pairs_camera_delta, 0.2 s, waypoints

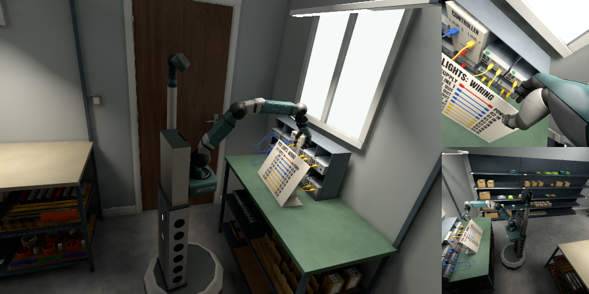R 477 -7 1474, -34 87 35, 93 25 28, 40, tips 15 20 124, 21 74 125, 4 74 125. Base. Camera 918, 10 -91 -41

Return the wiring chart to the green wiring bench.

done
